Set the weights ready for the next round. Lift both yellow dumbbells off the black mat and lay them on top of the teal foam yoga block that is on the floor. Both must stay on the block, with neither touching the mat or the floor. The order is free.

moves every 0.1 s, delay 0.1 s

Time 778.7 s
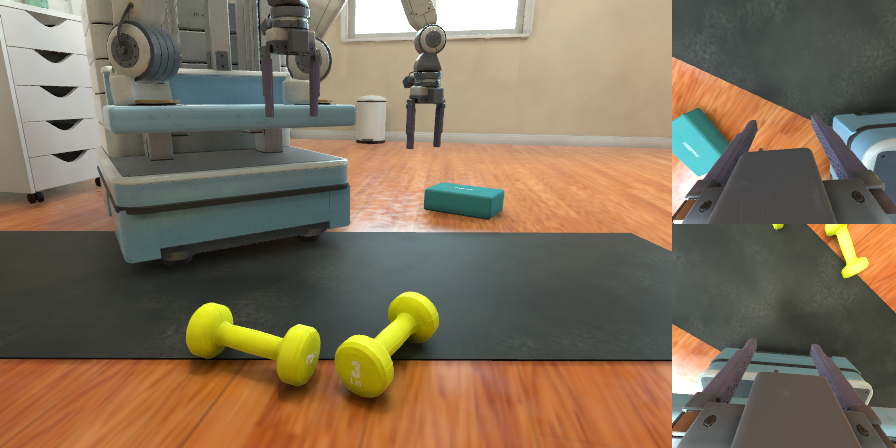C517 R479507460500600500414500448080e424398475 L556530530500600500414500449080e518403529

hold
R500500495 L501501495500501500500
R500500488 L503502488500502500500
R498500476 L505504477500504500500
R496500465 L507505465500506499500
R492500453 L508507453500508499500
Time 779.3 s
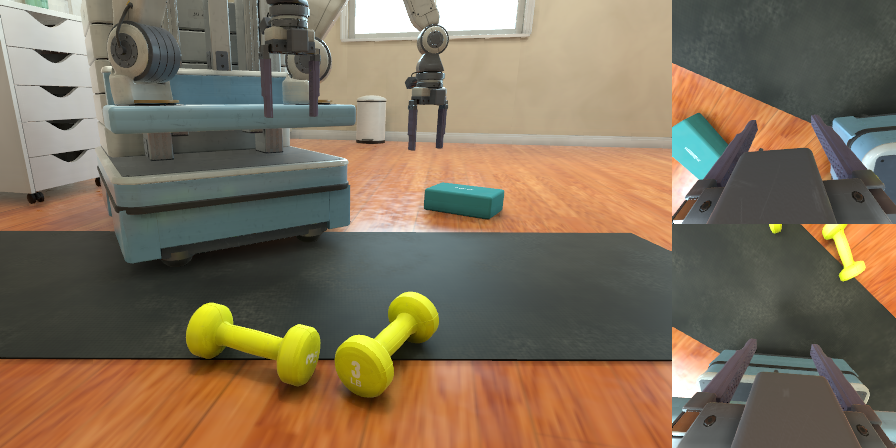C517 R479507453500600500414500448080e425398473 L557531524500600500412500452080e520404526

R487500444 L508508442500511499500
R481500438 L507510435500512499500
R474500437 L505510431500514498500
R468500438 L503511430500514498500
R462500441 L500511429500515498500
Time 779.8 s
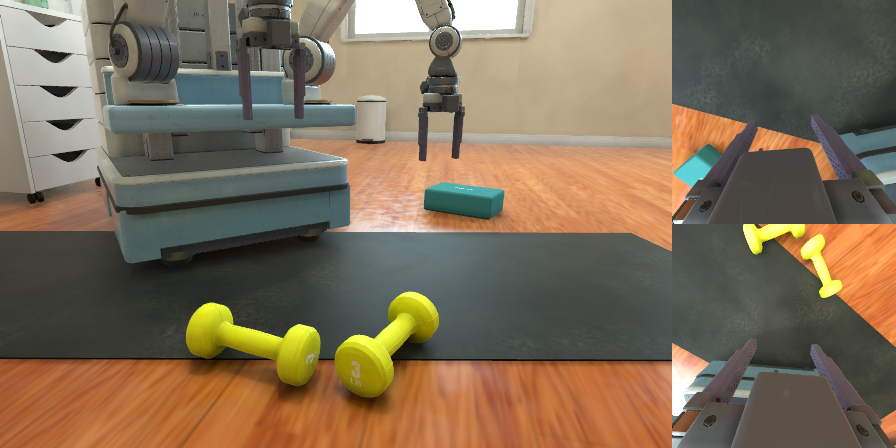C517 R471507430500600501414501448080e425399465 L561534499502600501406502467080e524408512

R457500444 L498511429499515499500
R452499448 L496510429499516499500
R447500453 L494510429499516499500
R443500458 L492510429499516498500
R440500464 L489511430499516498500
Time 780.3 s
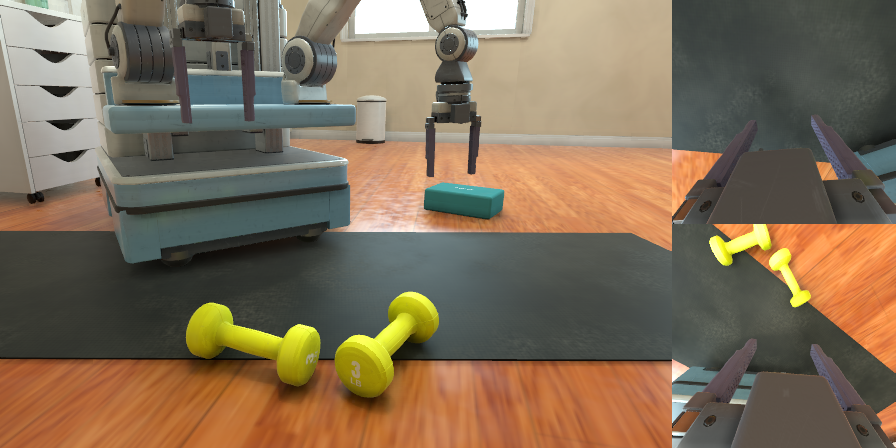C517 R453507409501600501414501448080e420400457 L560539470504600501401504489080e525414496

R437500470 L487511430499517498500
R435500476 L485511431499517498500
R433500483 L483511431499517498500
R436500490 L481511432499516499500
R442500496 L478511433499516499500
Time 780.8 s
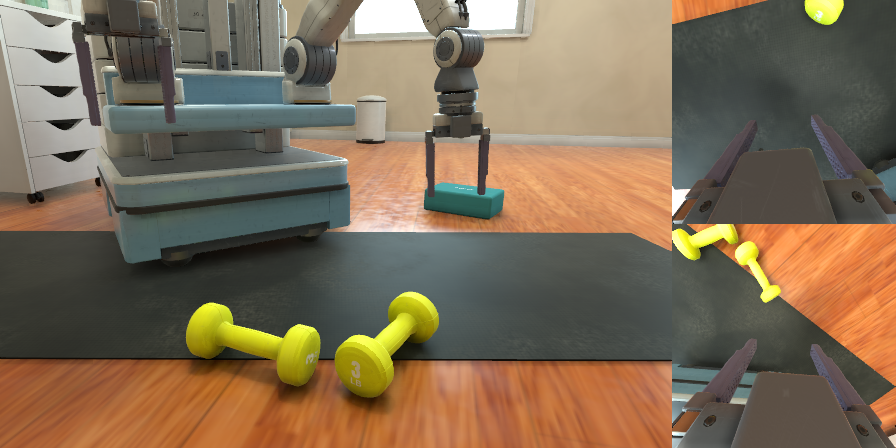C517 R427507398501600500414501448080e411399455 L554543442507600499401507512080e521423480

R452500500 L476512434499516499500
R464499502 L473514435499516498500
R476500502 L471515436498516498500
L468517438498516498500
R495500501 L465518440498515499500
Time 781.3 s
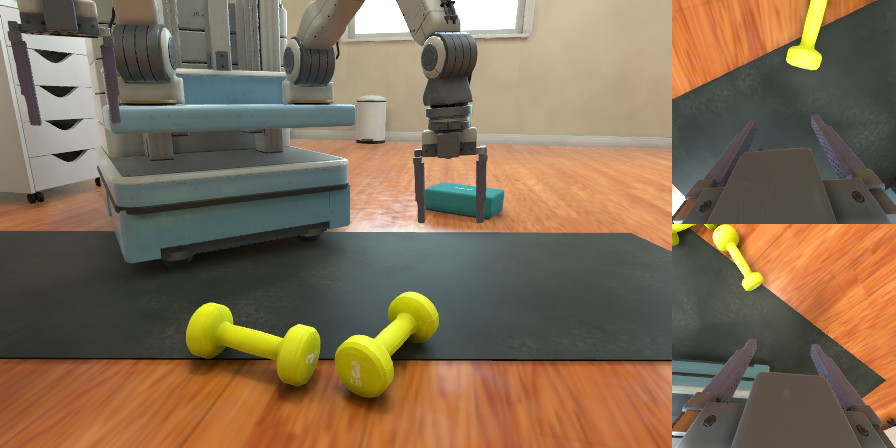C517 R413507398500600500414500448080e407399456 L544549416509600496406509534080e515434465

L462520443499514499500
L460523446499513499500
L457525450499513499500
L458526457498512499500
L460526465498510499500
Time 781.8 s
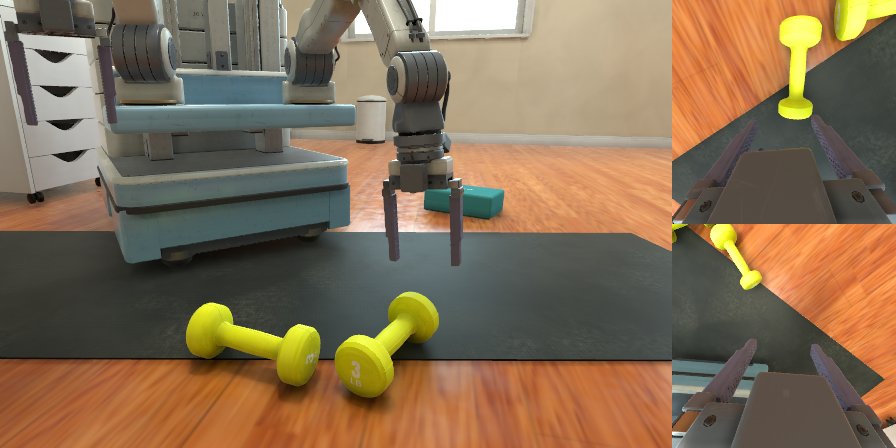C517 R412507399500600500414500448080e407399456 L528558394509599494414511551080e506450454

L466523474499508500500
L474519482499505500500
L483512489499503500500
L491507494
hold
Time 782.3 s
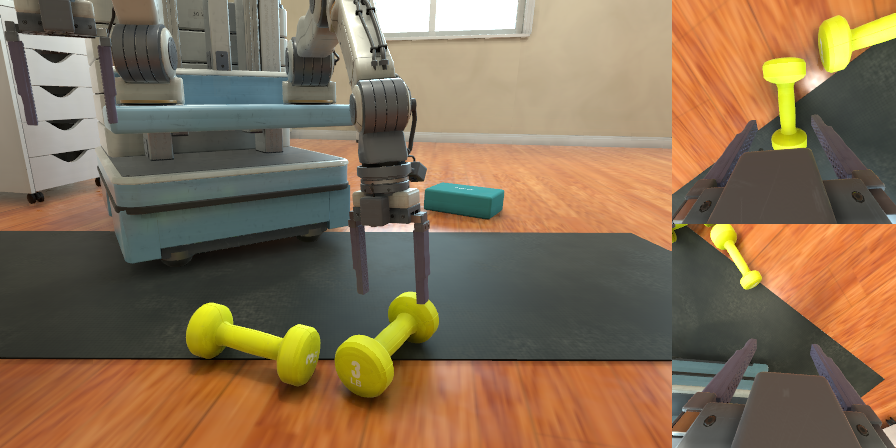C517 R412507399500600500414500448080e407399456 L518565386509599492418512557080e500459450

hold
hold
hold
L500508502
L501517503500501500500
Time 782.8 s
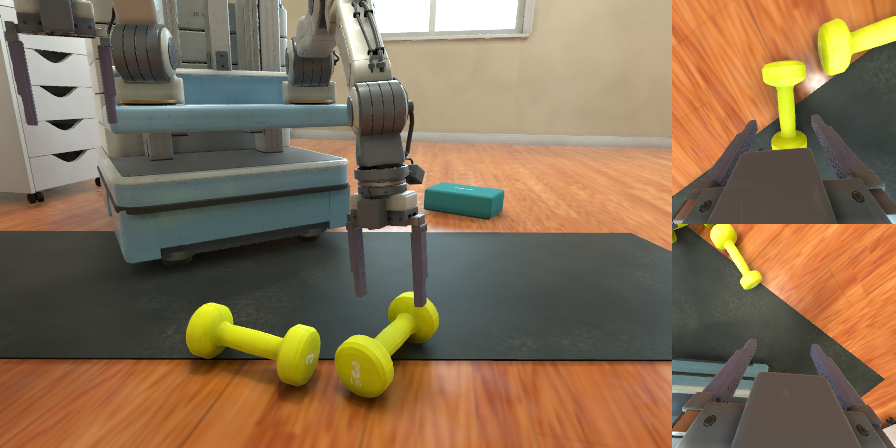C517 R412507399500600500414500448080e407399456 L518566386509599492419512557080e500459450

L502532503
L503541501
L503544499
L503541498
L503534498
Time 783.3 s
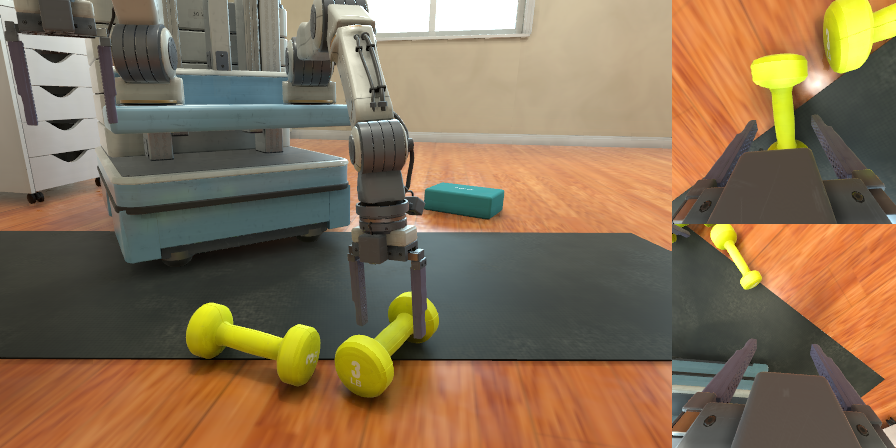C517 R412507399500600500414500448080e407399456 L519581386509599492419512558080e501472448

L502526498500500500500
L502516499
hold
hold
hold
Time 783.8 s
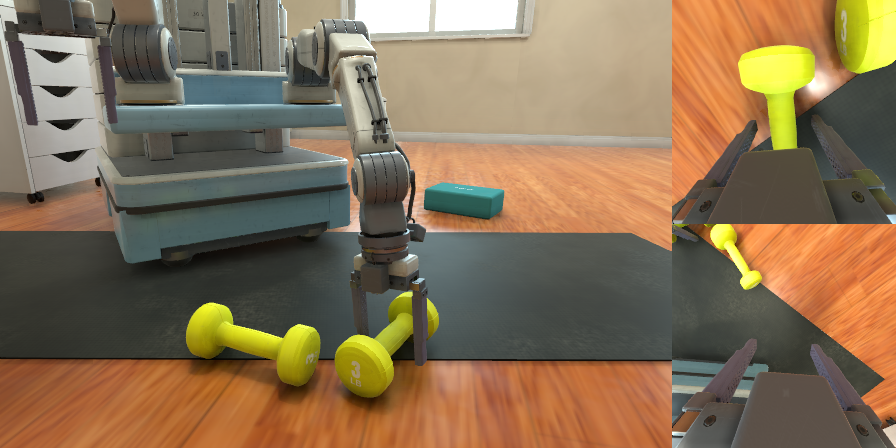C517 R412507399500600500414500448080e407399456 L520588386509599492419512558080e502479448

hold
L500500500500500500460
L500500500500500500460
L500500500500500500460
L500500500500500500460
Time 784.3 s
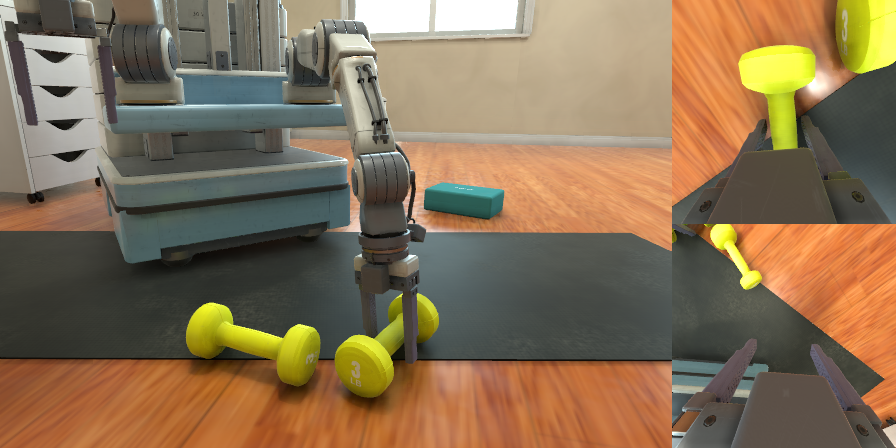C517 R412507399500600500414500448080e407399456 L520588386509599492419512558040e502479448

L500499500500500500460
hold
hold
hold
L500496500
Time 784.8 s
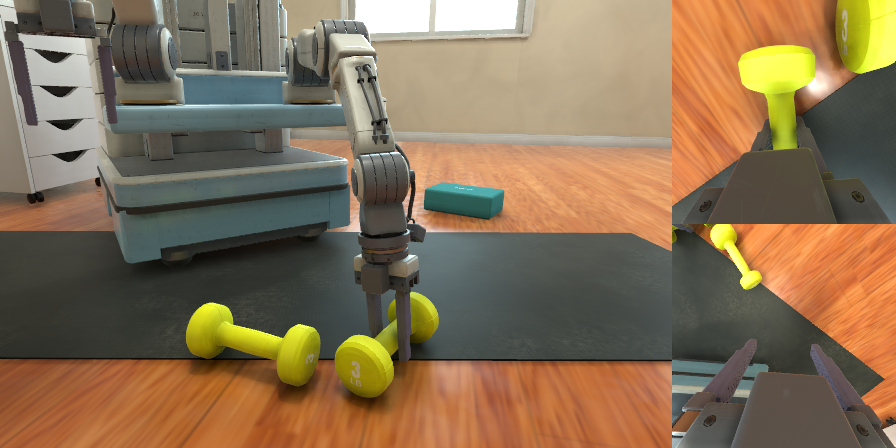C517 R412507399500600500414500448080e407399456 L520588386509599492419512557031e501479448

L500490500
L500479500
L500466499
L502454500
L503444506
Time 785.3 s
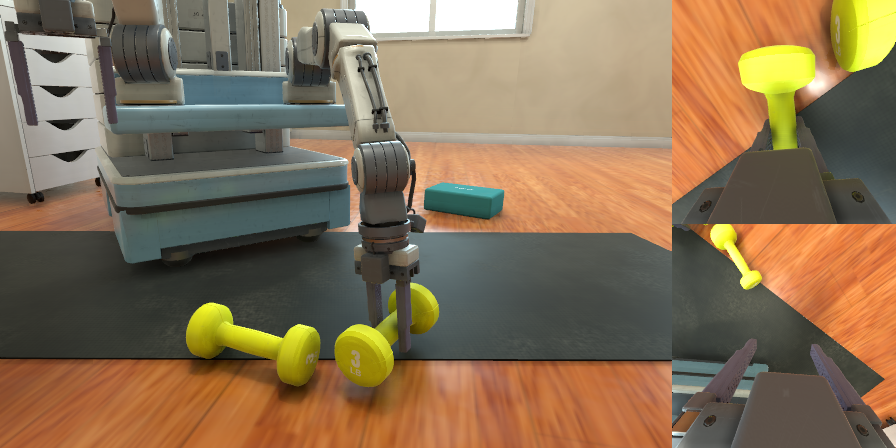C517 R412507399500600500414500448080e407399456 L520580387509599492419512558031e502472448

L506445513
L508449517
L508461518
L506471516
L504479512
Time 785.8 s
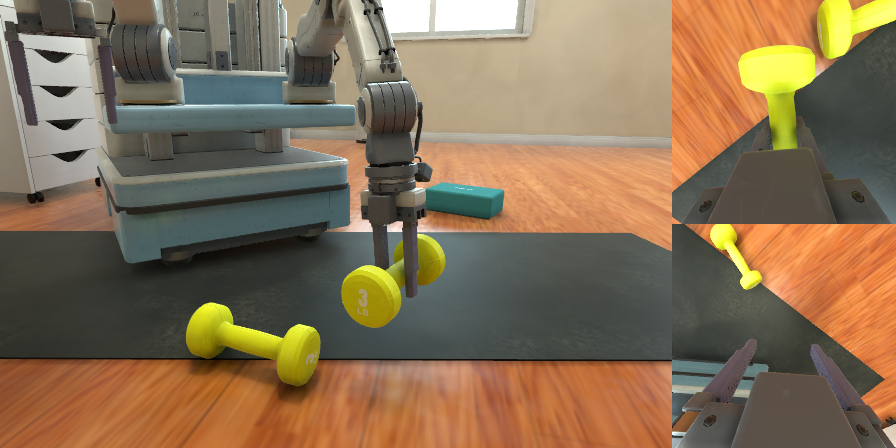C517 R412507399500600500414500448080e407399456 L522564393509599492419512558031e503453452

hold
hold
hold
hold
hold
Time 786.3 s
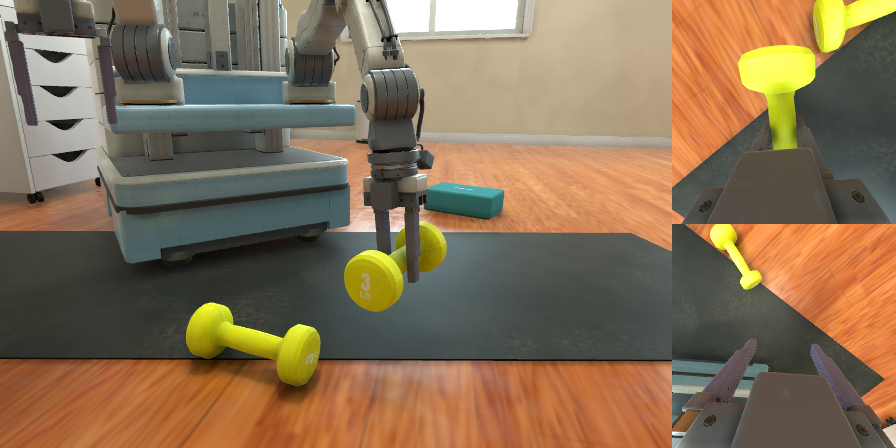C517 R412507399500600500414500448080e407399456 L523561394509599492419512558031e503450453

hold
L503495506500499500500
L506494513500498500500
L511494524500496500500
L514494533500495500500
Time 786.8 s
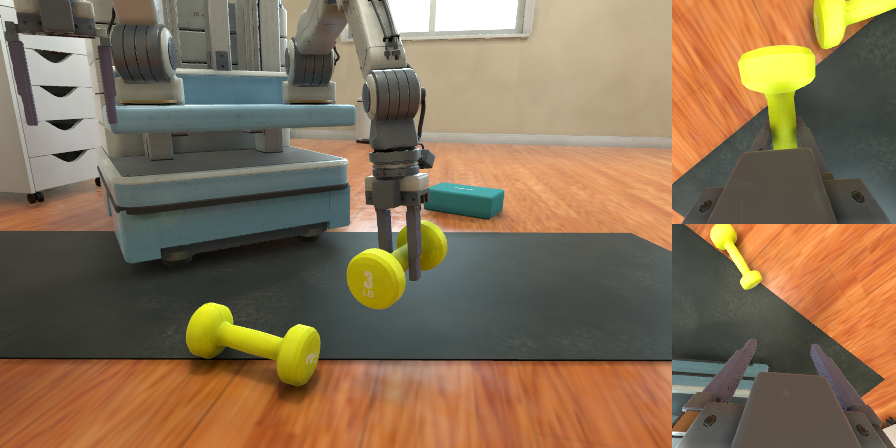C517 R412507399500600500414500448080e407399456 L524561398509599492418512556031e504447454

L518493543500493500500
L521493552500492500500
L524493559500490500500
L526493564501489500500
L528493567501488500500
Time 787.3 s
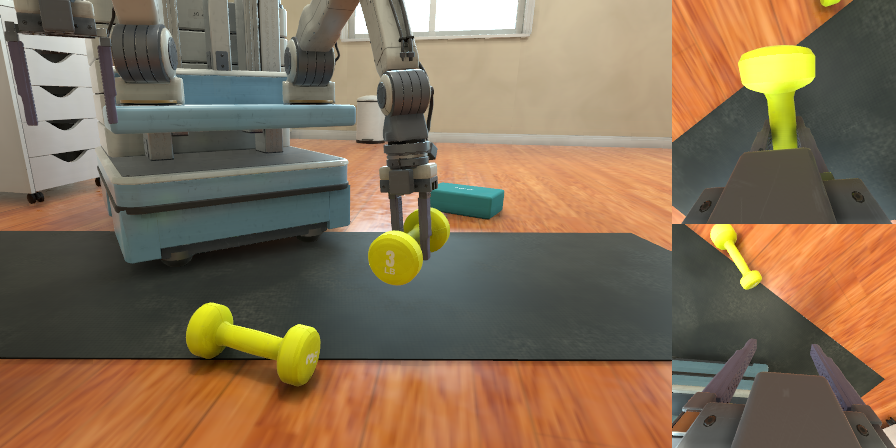C517 R412507399500600500414500448080e407399456 L533560418510599493412512546031e511437462

L528493568501487500500
L528494569501487500500
L527494568501486500500
L527494568500486500500
L528494568500486500500
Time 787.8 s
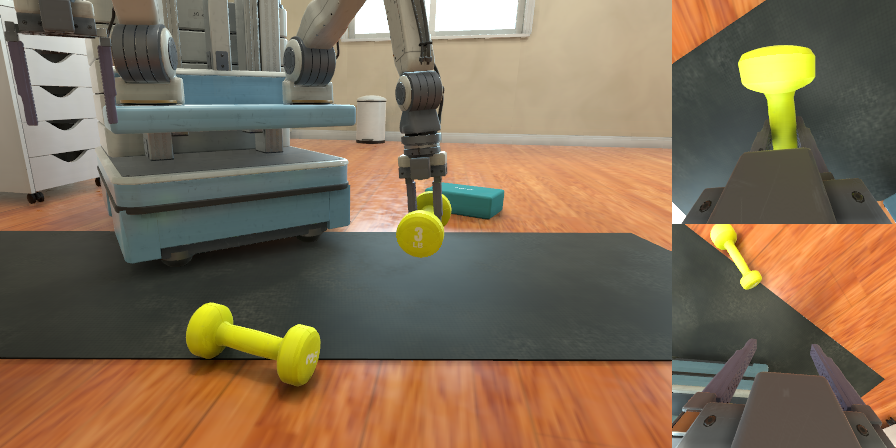C517 R412507399500600500414500448080e407399456 L544559446511599495405512529031e521428473

L528495569500486500500
L528495568501486500500
L526495566501486500500
L525495564501486500500
L524495561501486500500
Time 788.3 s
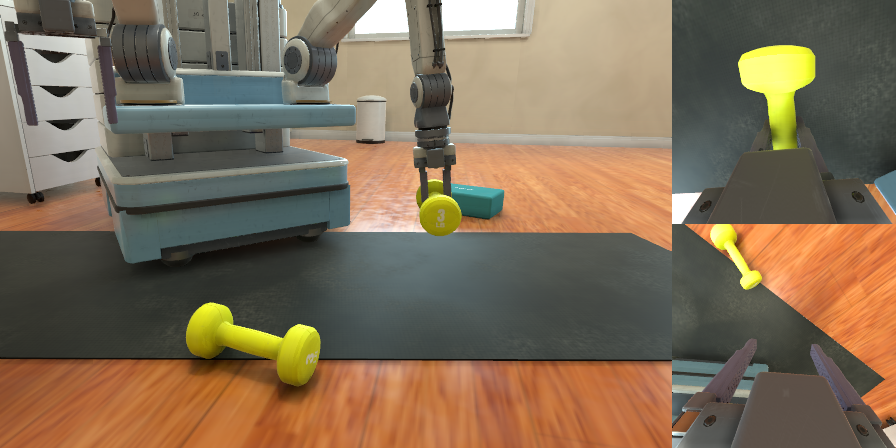C517 R412507399500600500414500448080e407399456 L555559473511599496401511510031e532425488

L523496559501487500500
L523496558500487499500
L524496561500486499500
L525496562500486498500
L522497558501487498500
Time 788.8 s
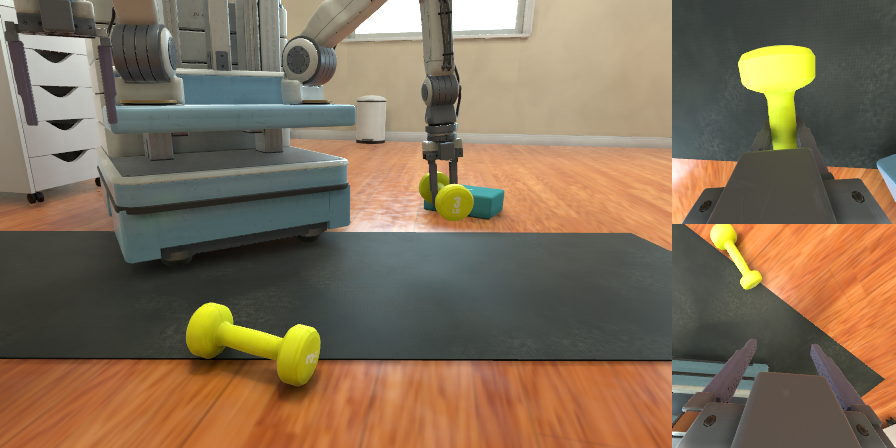C517 R412507399500600500414500448080e407399456 L564558497511599498401511491031e541423505

L519497551501489499500
L517497545501490499500
L514497538500491499500
L512497532500493499500
L511496527500494499500
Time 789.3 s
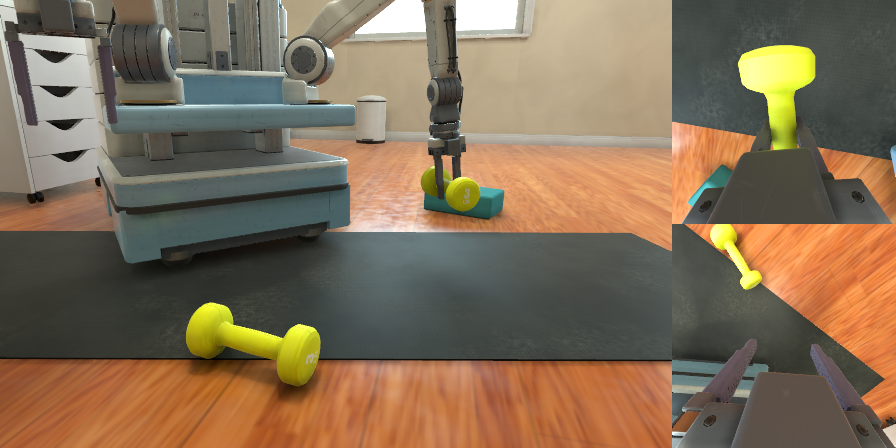C517 R412507399500600500414500448080e407399456 L571558515512599500403512477031e545424518

L510496525501494500500
Re500500500 L510496525501494500500e504502518
L513496533500493501500e502503524
L519496547500490500500
L525492562499487500500
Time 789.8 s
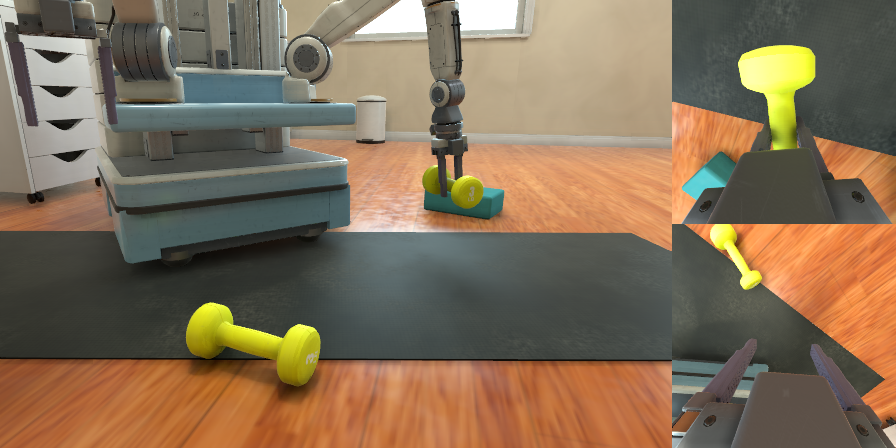C517 R412508399500600500414500448080e407399456 L575559526512599502406512469031e547425526

L529492571499484500500
L529494571499484500500
L529494569500485499500
L529494569500486499500
L528495568500486499500
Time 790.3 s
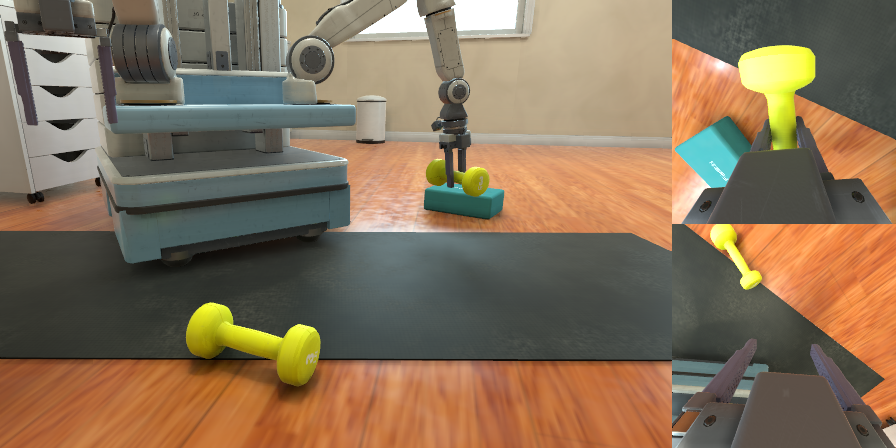C517 R412507399500600500414500448080e407399456 L587558554511599503414511450031e548429544

L529495568500486499500
L528495568500486499500
L529495569500487499500
L529496569500487499500
L529496568501487500500
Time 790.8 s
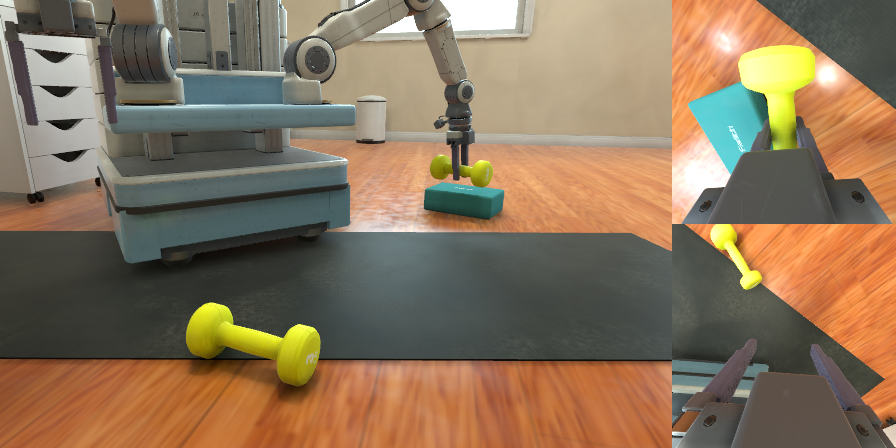C517 R412507399500600500414500448080e407399456 L598558582511599505426511434031e549438559

L528497568501487500500
L527497566501488499500
L526497563500489499500
L524497556500491499500
L521496549501492499500
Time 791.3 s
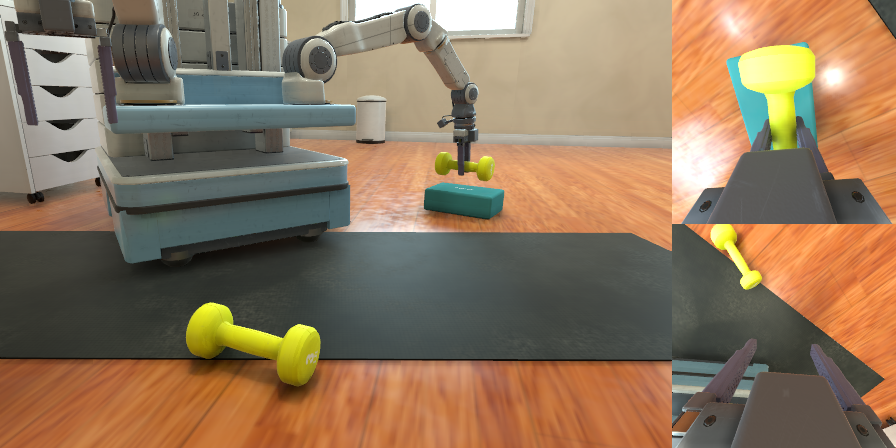C517 R412507399500600500414500448080e407399456 L608559608509599506437511423031e550455571

L517496539501494499500
L514496530501496499500
L509496520501497499500
hold
hold
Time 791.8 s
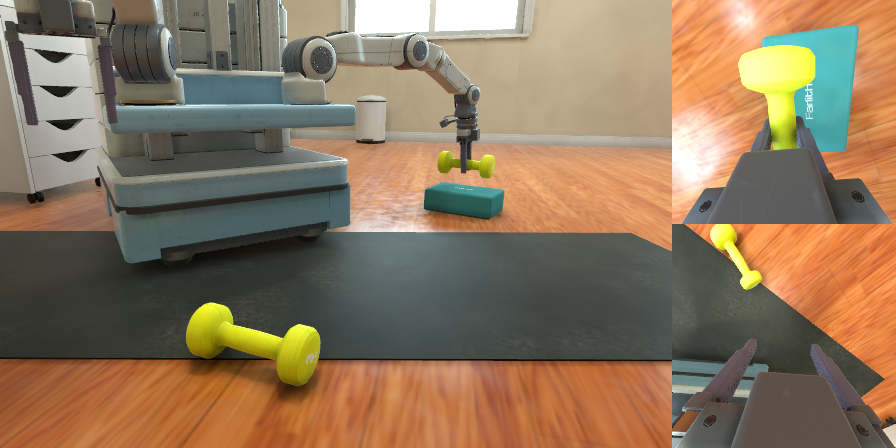C517 R412507399500600500414500448080e407399456 L612560620509599508443512419031e551469576

hold
hold
hold
hold
L501494500
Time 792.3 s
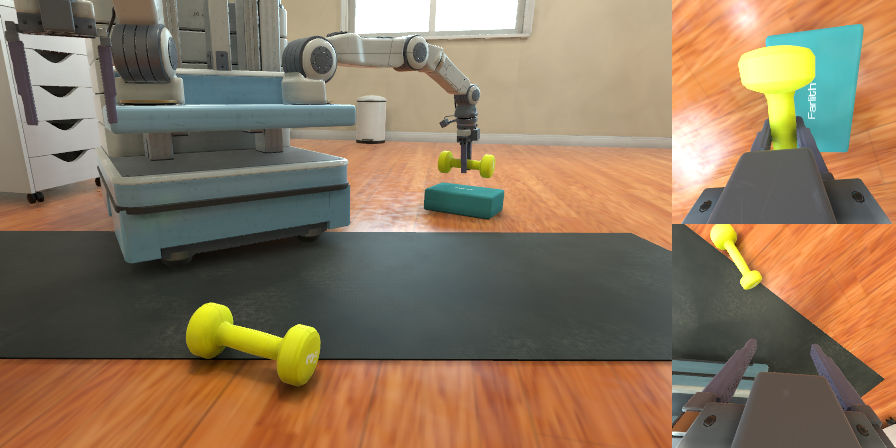C517 R412507399500600500414500448080e407399456 L612560620510599508443512419031e551469576

L502494501
hold
hold
hold
L500496500
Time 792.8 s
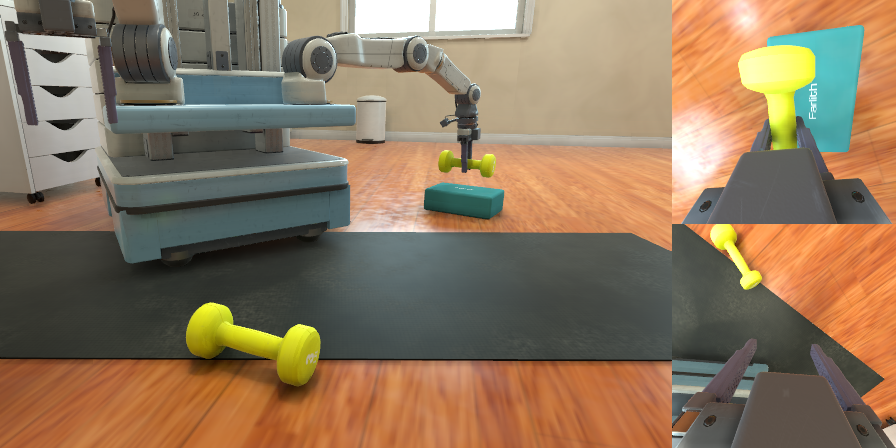C517 R412507399500600500414500448080e407399456 L613559620510599508443512419031e551469576

L500501499499501500500
L499507499
L499513499
L499517499500501500500
L500515499
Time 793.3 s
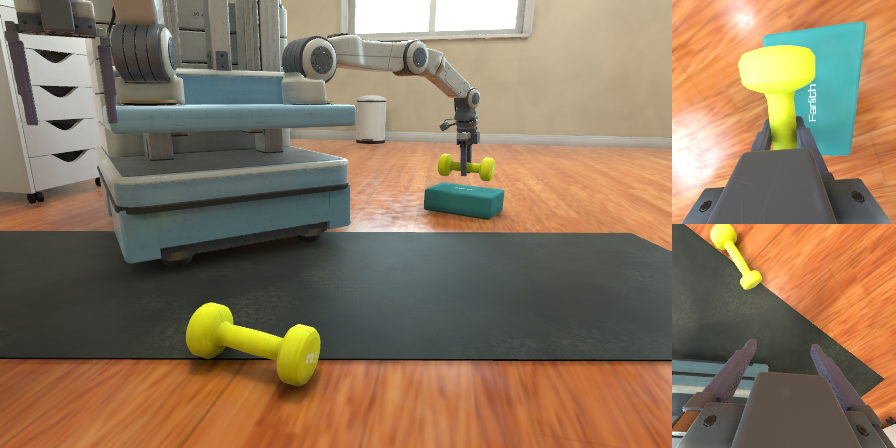C517 R412507399500600500414500448080e407399456 L613564620510599507442511419031e551473576

L500513499
L501509500
L500507500
hold
hold
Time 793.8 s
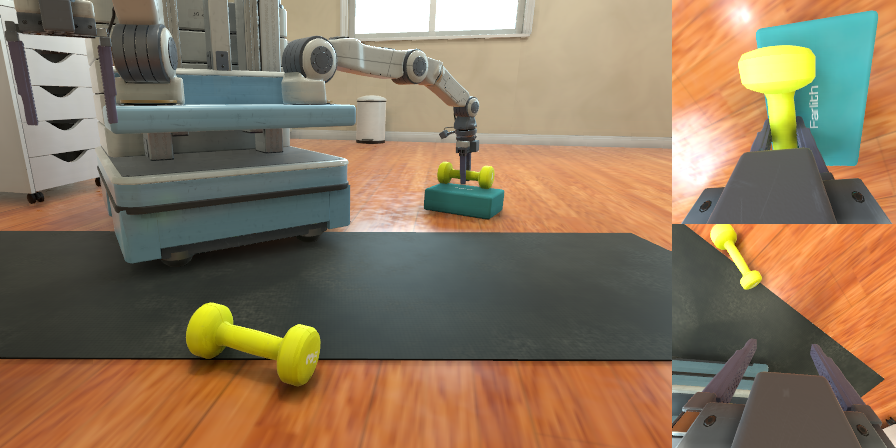C517 R412507399500600500414500448080e407399456 L613569620510599507441512420031e551478576

L500499500
hold
hold
hold
L500503500500500500514
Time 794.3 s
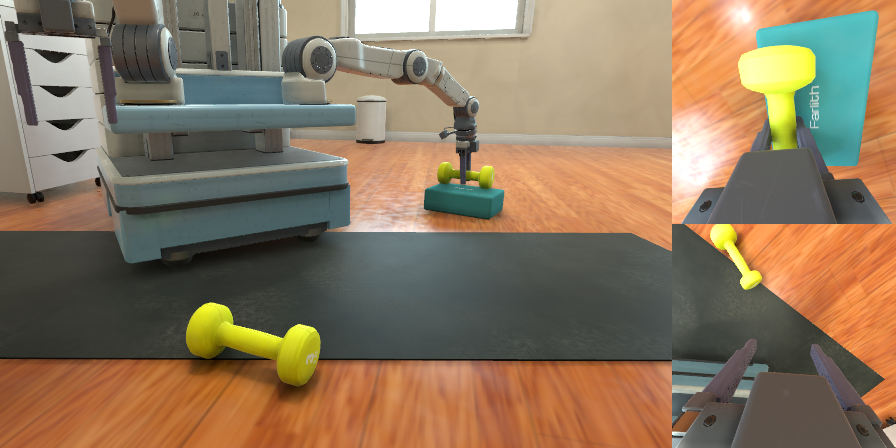C517 R412507399500600500414500448080e407399456 L613569620510599507441512420031e551478576

hold
hold
L499503499500500500500
hold
hold
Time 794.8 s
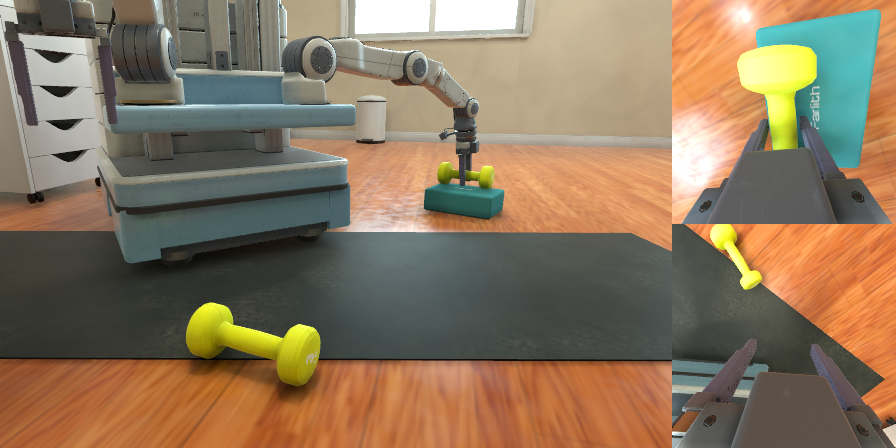C517 R412507399500600500414500448080e407399456 L613570620510599507441512420045e551478576

hold
hold
hold
L499500500
hold
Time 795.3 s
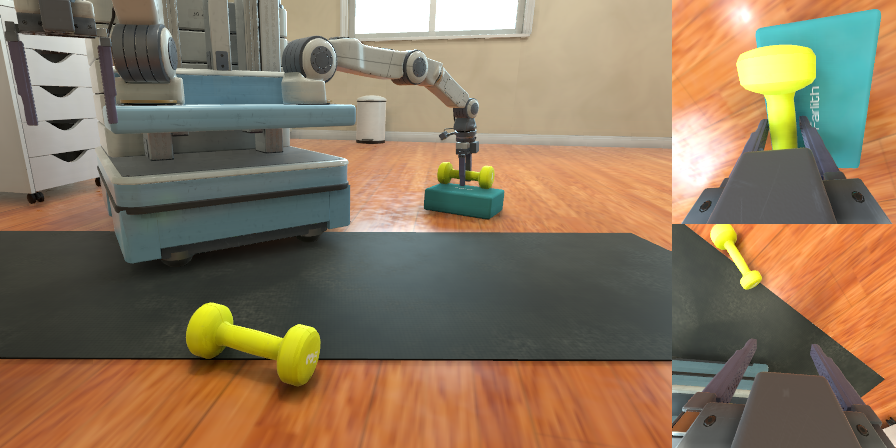C517 R412507399500600500414500448080e407399456 L613570620510599507441512420045e551478576

hold
hold
L499492500500500500535
L500482500
L500467500
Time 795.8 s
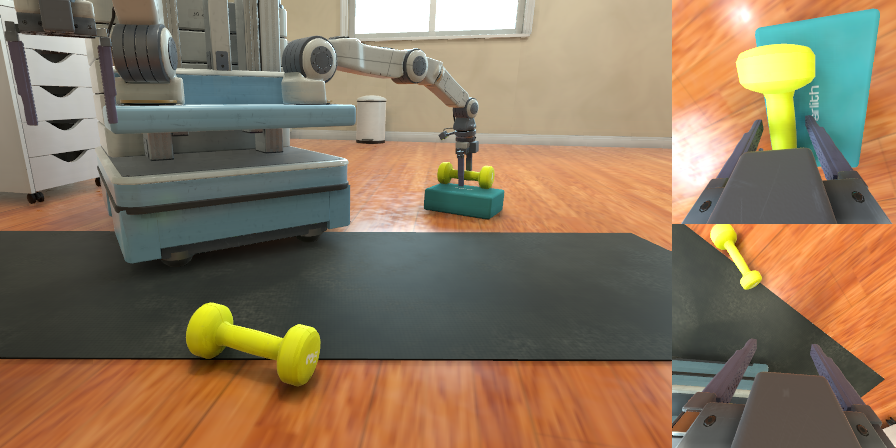C517 R412507399500600500414500448080e407399456 L612568620510599507441512420080e551476576

L500455499
L499443496
L498437490
L494442474
L489455456499499501500
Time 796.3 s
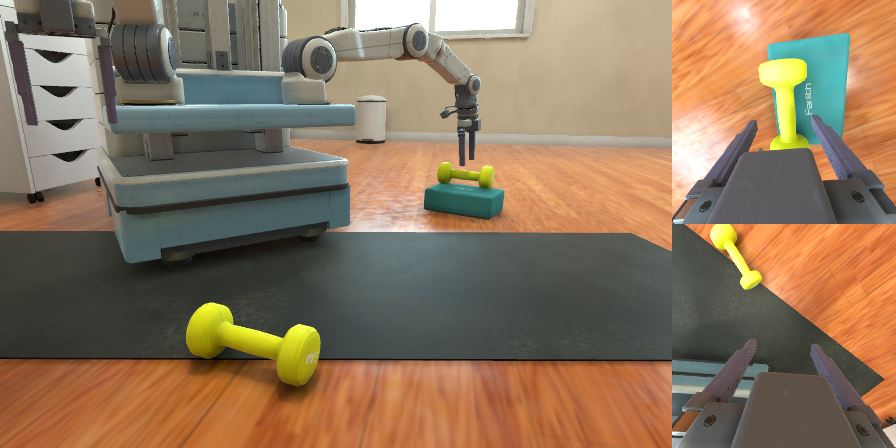C517 R412507399500600500414500448080e407399456 L612547617511599508441512420080e549456574

L483473441
L479488433
L477498430499498501500
L475502429
L474504429499498502500
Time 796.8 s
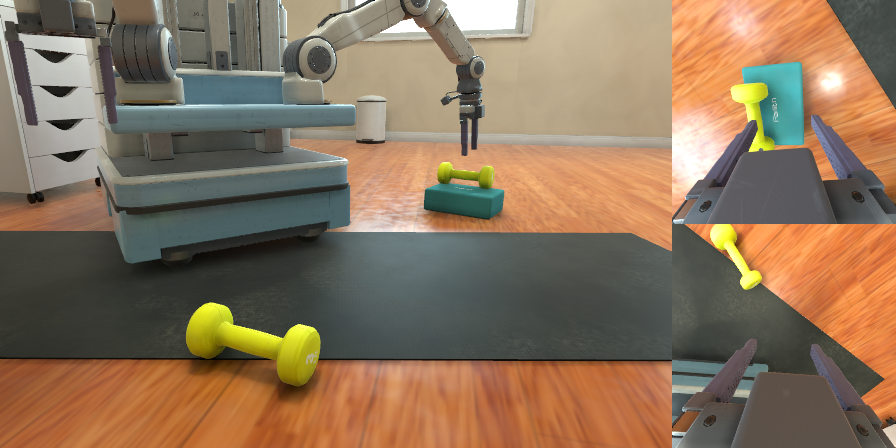C517 R412507399500600500414500448080e407399456 L605541591510599507443511419080e546434560

L472504429
L471505430499498502500
L470505430
L469505431499498501500
L469504431499498501500
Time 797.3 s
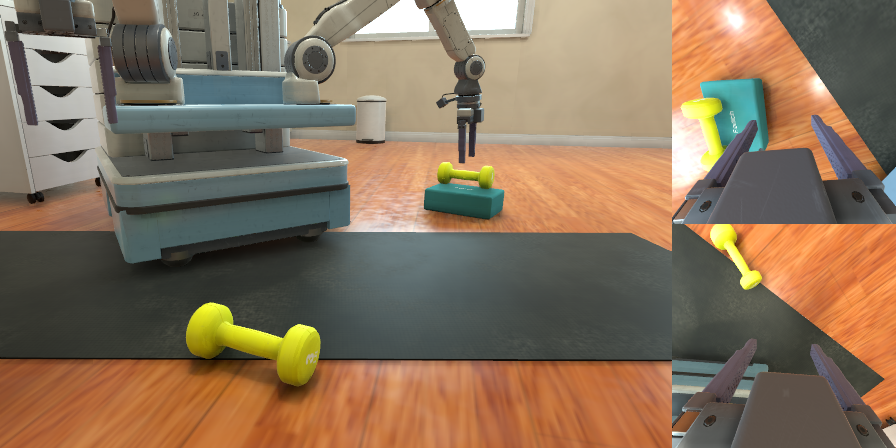C517 R412507399500600500414500448080e407399456 L594543562508599507445510417080e543423545

L468504432499498501500
L467504433499498501500
L466505433499498501500
L465505433498498501500
L465505433
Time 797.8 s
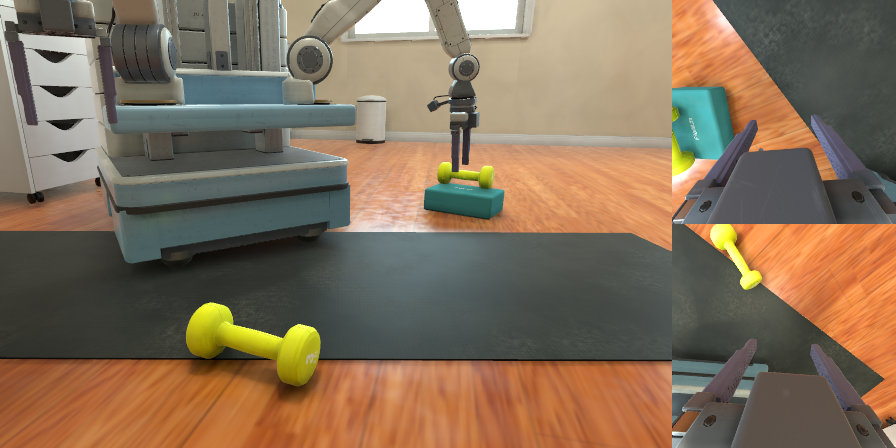C517 R412507399500600500414500448080e407399456 L581545535507600506447509416080e540418530

L464505434498498501500
L463505434499498501500
L463505435499498501500
L462505435499498502500
L461505436
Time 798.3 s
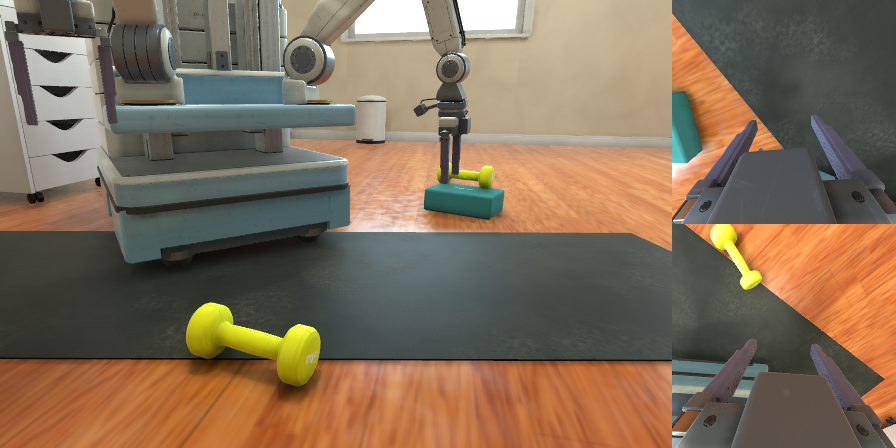C517 R412507399500600500414500448080e407399456 L567547508506600506449508414080e536416513

L460505436498498502500
L460505436498498501500
L459505436498497501500
L458505437
L458505437499498501500
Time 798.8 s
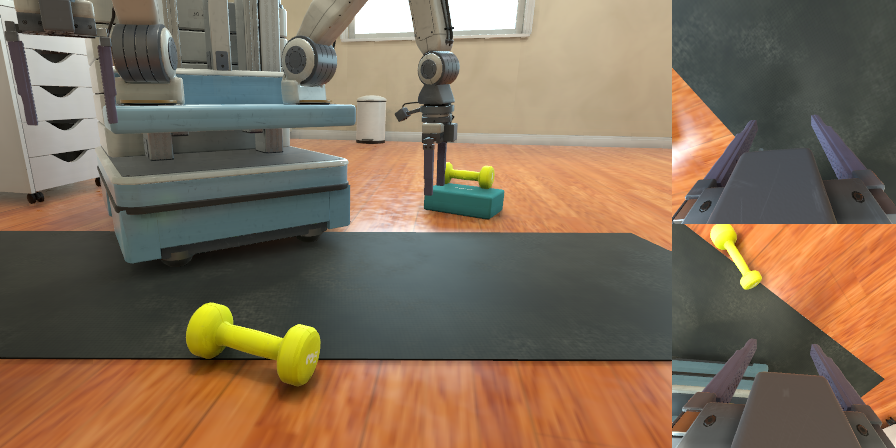C517 R412507399500600500414500448080e407399456 L552548482505600504452506413080e528416495

L457505437499498502500
L457505437499498502500
L456505438498498502500
L456505439498498501500
L455505439498498501500
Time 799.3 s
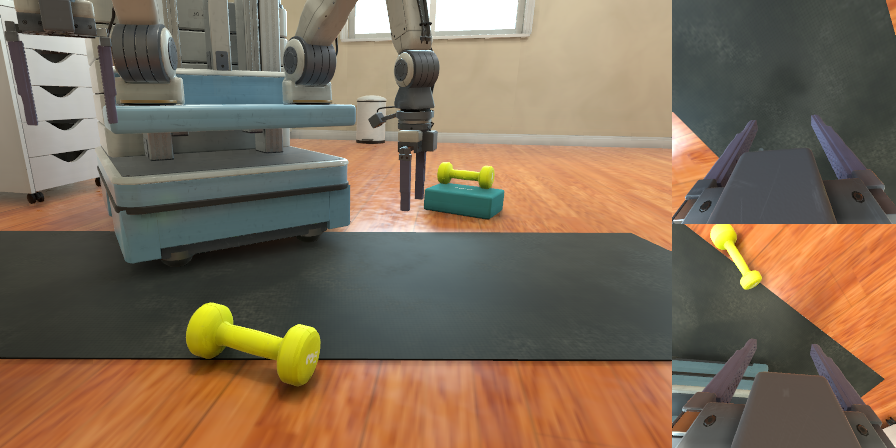C517 R412507399500600500414500448080e407399456 L535550456503600503454504411080e516420479

L455505440499498501500
L454505440499498501500
L453505441499498501500
L452505441
L452506442498498501500
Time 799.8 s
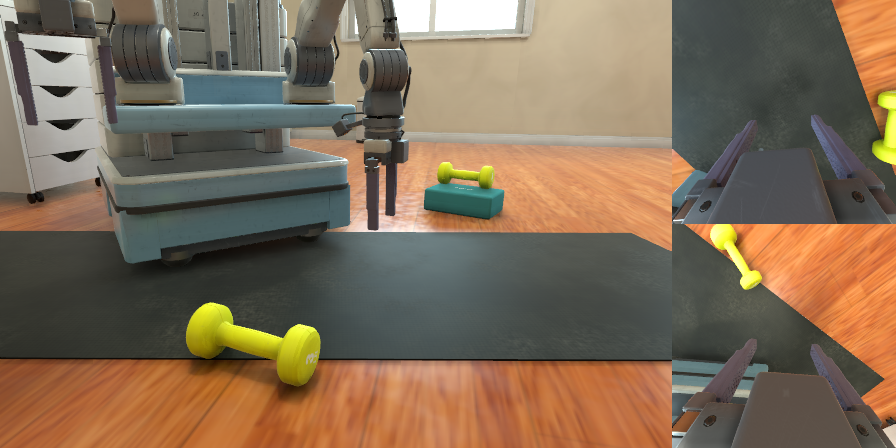C517 R412507399500600500414500448080e407399456 L517552432502600503457503410080e503426467

L451507442
L450508444499498502500
L449509444
L449511446499498501500
L448512446
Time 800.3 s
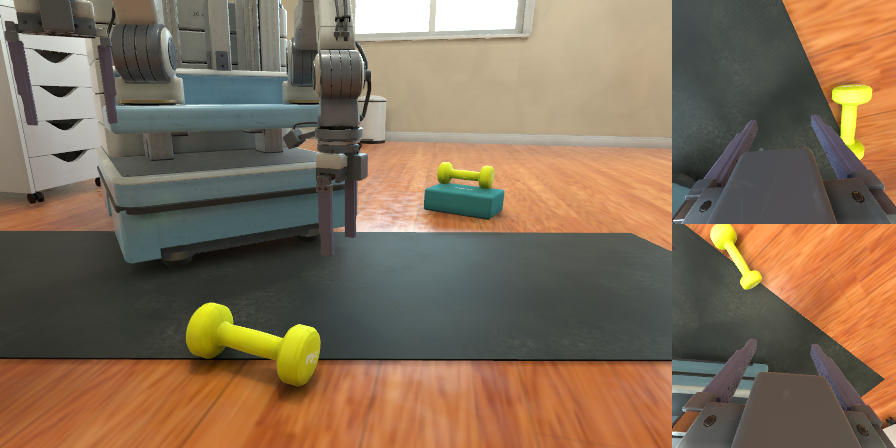C517 R412507399500600500414500448080e407399456 L497556408501600502459502409080e491438456

L448514448498498501500
L448516450
L451517456
L456517462499499501500
L466514470
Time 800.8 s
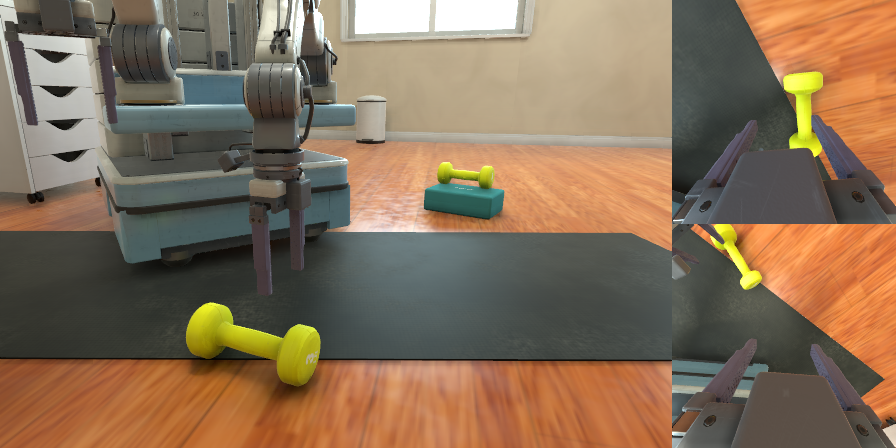C517 R412507399500600500414500448080e407399456 L477562389500600501461501408080e480457449

L475511479
L485507487
hold
hold
hold
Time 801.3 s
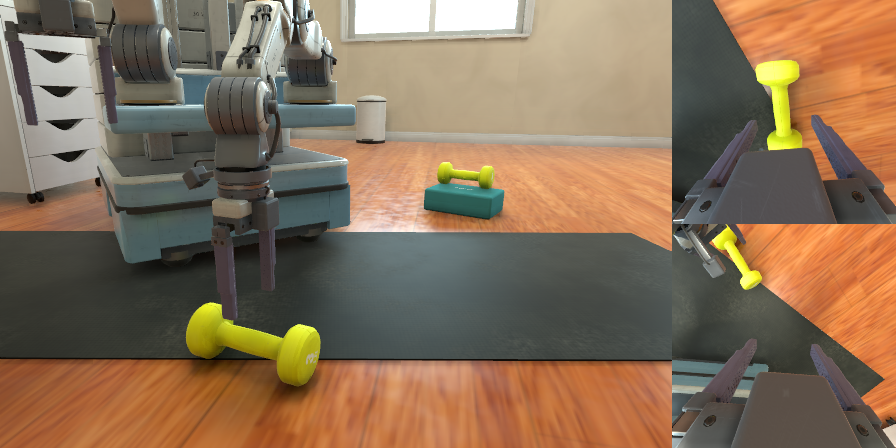C517 R412507399500600500414500448080e407399456 L471565383500600500461500408080e476466447

hold
hold
L501507502
L501517503
L501532505
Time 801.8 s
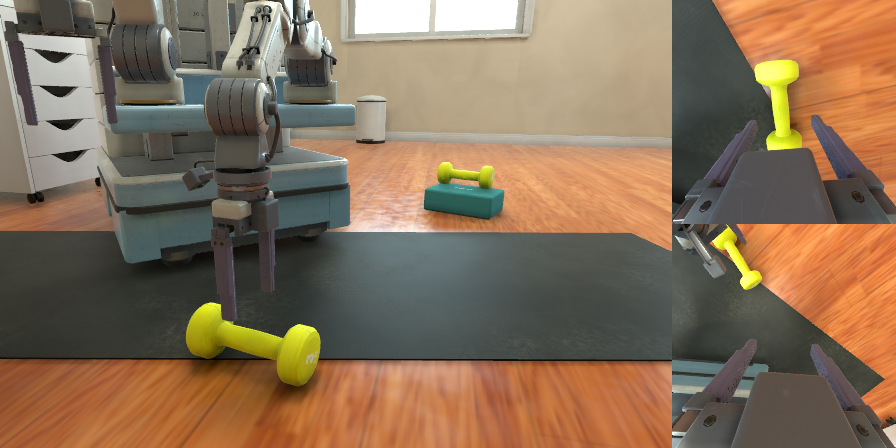C517 R412507399500600500414500448080e407399456 L471567384500600500461500408080e476467447

L501542504
L501545503
L501542502
L500535501
L500527500
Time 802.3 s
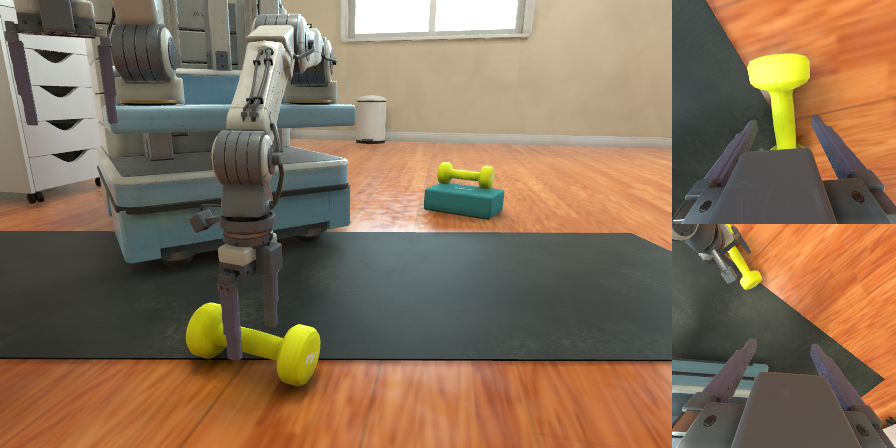C517 R412507399500600500414500448080e407399456 L471583385500600500461500408080e477480446

L500516500
L500508500
hold
hold
hold
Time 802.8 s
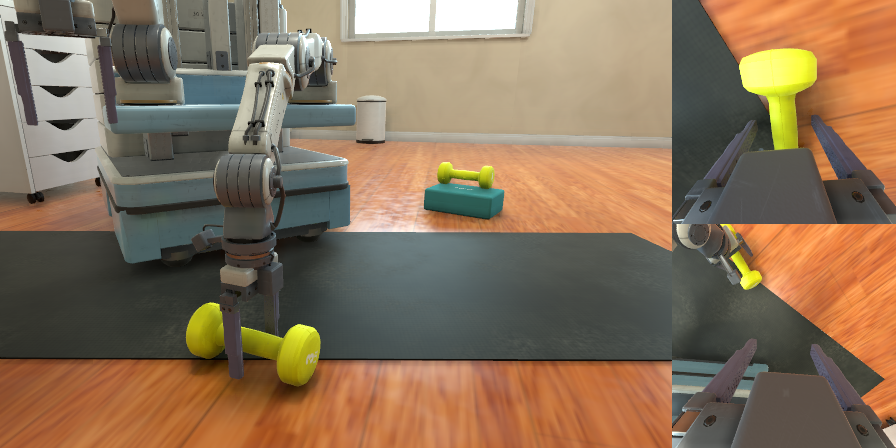C517 R412507399500600500414500448080e407399456 L471588385500600500461500408080e477484446

L500500500500500500460
L500499500500500500460
L500499500500500500460
L500499500500500500460
L500500500500500500468
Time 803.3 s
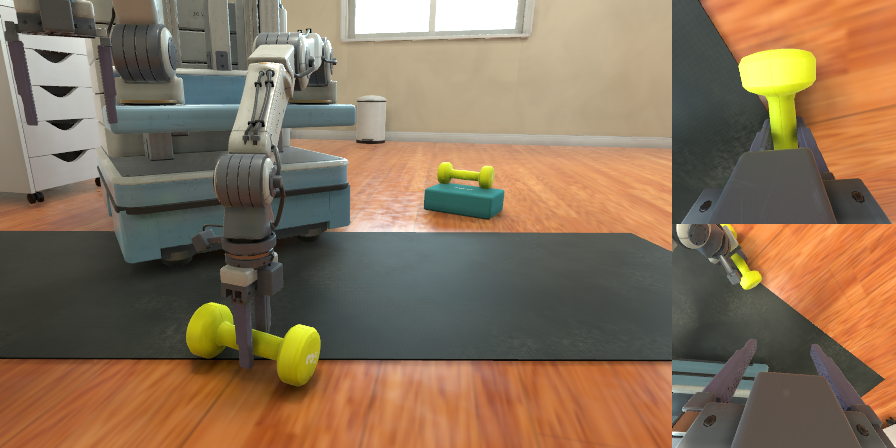C517 R412507399500600500414500448080e407399456 L471588385500600500461500408031e477484446

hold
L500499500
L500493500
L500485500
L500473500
